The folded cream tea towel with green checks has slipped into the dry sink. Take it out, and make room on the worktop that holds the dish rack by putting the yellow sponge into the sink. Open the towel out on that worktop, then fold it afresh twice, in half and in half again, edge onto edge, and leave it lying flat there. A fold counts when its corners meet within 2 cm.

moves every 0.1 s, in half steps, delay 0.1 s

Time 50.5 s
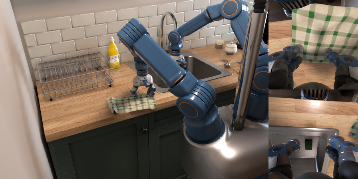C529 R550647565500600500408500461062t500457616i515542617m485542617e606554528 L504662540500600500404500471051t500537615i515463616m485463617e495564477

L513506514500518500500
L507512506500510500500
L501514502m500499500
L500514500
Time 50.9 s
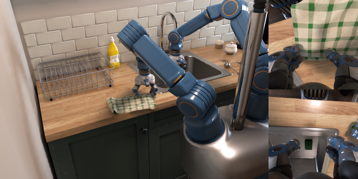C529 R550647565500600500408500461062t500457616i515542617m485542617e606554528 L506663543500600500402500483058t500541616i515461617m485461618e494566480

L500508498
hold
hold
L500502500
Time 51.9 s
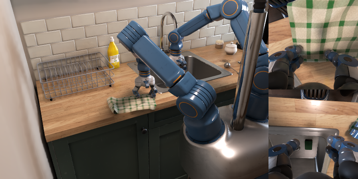C529 R550647565500600500408500461062t500457616i515542617m485542617e606554528 L506665543499600500402499482051t500538616i515465617m485465617e494566481

Lt500495500i500505500m500505500
Lt500495500i500505500m500505500
Lt500495500i500505500m500505500
Lt500495500i500505500m500505500
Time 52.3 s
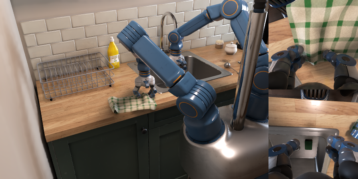C529 R550647565500600500408500461062t500457616i515542617m485542617e606554528 L506665543499600500402499482041t500534616i515470618m485470618e494566481

Lt500495500i500505500m500505500
Lt500495500i500506500m500506500
Lt500495500i500506500m500506500
Lt500495500i500506500m500506500
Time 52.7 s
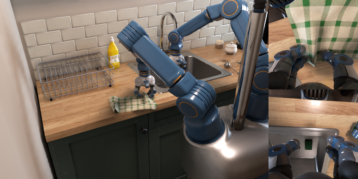C529 R550647565500600500408500461062t500457616i515542617m485542617e606554528 L506665543499600500402499482030t500528616i515475618m485476618e494566481

Lt500495500i500506500m500506500
Lt500495500i500506499m500506499
Lt500495500i500506499m500506499
Lt500495500i500506500m500506500
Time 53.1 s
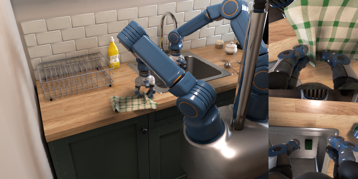C529 R550647565500600500408500461062t500457616i515542617m485542617e606554528 L506665543499600500402499482021t500524616i515480618m485481618e494566481

Lt500495500i500505500m500505500
Lt500495500i500506503m500506503
Lt500495500i500507502m500507502
Lt500494499i500508500m500508500
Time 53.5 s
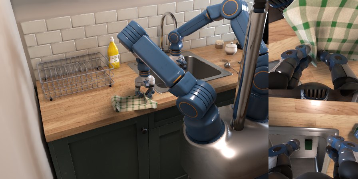C529 R550647565500600500408500461062t500457616i515542617m485542617e606554528 L506664543499600500402499482011t500519616i515486620m485486620e494566480

Lt500494499
Lt500494500i500506498m500506498
Lt500499499i500503499m500501500
Lt500493496i500506498m500507497
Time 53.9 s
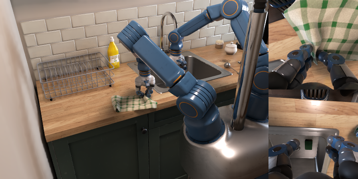C529 R550647565500600500408500461062t500457616i515542617m485542617e606554528 L507664543499600500402499482004t500516617i516490620m485489621e494566480

Lt500487492i500511495m500513494
Lt500483489i500515492m500517491
hold
hold
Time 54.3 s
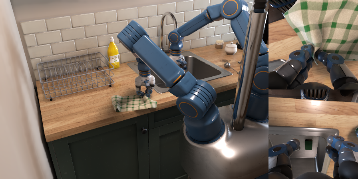C529 R550647565500600500408500461062t500457616i515542617m485542617e606554528 L507664543500600500402500482000t500515616i515493619m485492620e494566480

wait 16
L496498499
L496490499
L496480501
L493470502
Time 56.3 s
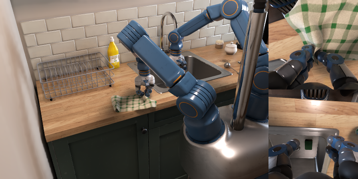C529 R550647565500600500408500461062t500457616i515542617m485542617e606554528 L506663543500600500402500482000t500514616i515494619m485492619e494565480

L487464503
L480460507
L475456510
L475456510
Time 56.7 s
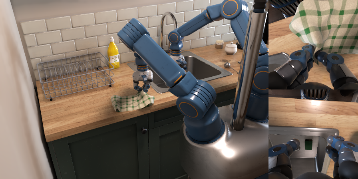C529 R550647565500600500408500461062t500457616i515542617m485542617e606554528 L502654544500600500402500482000t500514616i515494619m485493619e495563477

L480466507
L486476505
L493486502
L498496501
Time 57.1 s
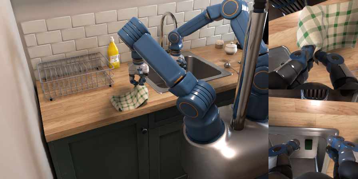C529 R550647565500600500408500461062t500457616i515542617m485542617e606554528 L498648546500600500402500482000t500514616i515494619m485493619e496562475

hold
hold
hold
hold
L501508502500498500500
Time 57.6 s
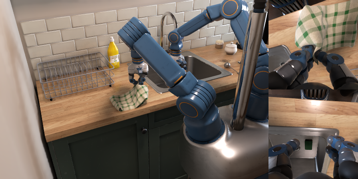C529 R550647565500600500408500461062t500457616i515542617m485542617e606554528 L498648546500600500402500482000t500514616i515494619m485493619e496562476

L504518509500494500500
L504530517500490500500
L505536520500490500500
L504532515500492500500
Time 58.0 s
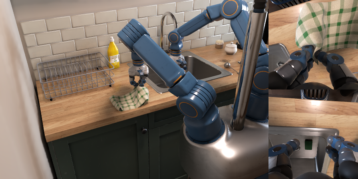C529 R550647565500600500408500461062t500457616i515542617m485542617e606554528 L499653549500600499403500477000t500514616i515494619m485493619e495564479

L503522511502492500500
L503510505
L502502500
hold
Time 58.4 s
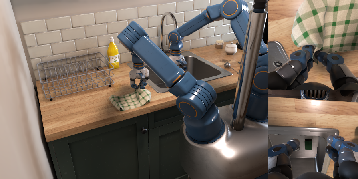C529 R550647565500600500408500461062t500457616i515542617m485542617e606554528 L499657551500600500404500473000t500514616i515494619m486492619e495567482

hold
Lt500487491i500510494m499512493
Lt500494496i500502498m499504497
Lt500501499i500493499m499494499
L500500500t500504500i500491499m499491498
Lt500505501i500489498m500492497
Lt500505501i500489499m500489498
